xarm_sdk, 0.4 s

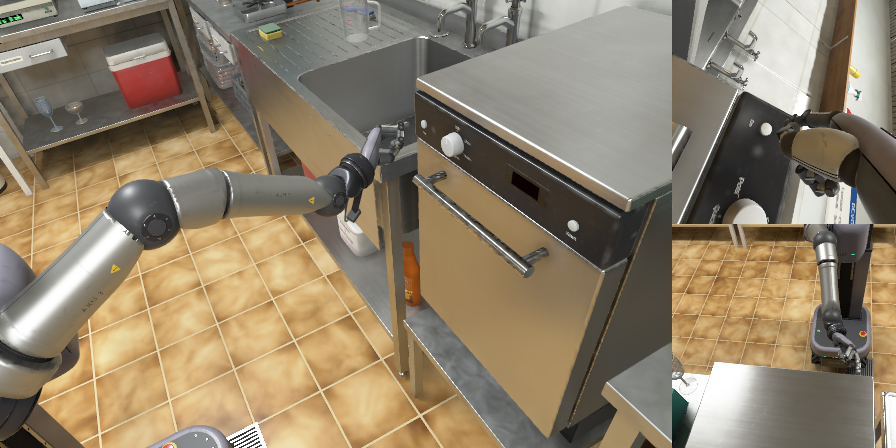R 773 -17 250, 95 -28 -13, 31 86 40, 0, tips 28 68 79, 24 94 101, 5 33 56, -8 31 55. Camera 364 -658 717, 26 72 -64, 89 -44 -13
arm.set_servo_cartesian([773.2, -16.9, 249.6, 107.7, 65.1, 90.0])
arm.set_gripper_position(0)
arm.move_thumb(27.8, 68.2, 79.0)
arm.move_index(24.3, 94.2, 101.2)
arm.move_middle(4.8, 33.3, 55.7)
arm.move_ring(-7.8, 30.7, 54.6)

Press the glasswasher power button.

arm.set_servo_cartesian([775.9, -19.3, 247.4, 107.7, 65.1, 90.0])
arm.set_gripper_position(3)
arm.move_thumb(27.7, 66.0, 79.1)
arm.move_index(24.4, 92.4, 102.1)
arm.move_middle(4.7, 34.3, 53.6)
arm.move_ring(-7.8, 31.7, 49.6)
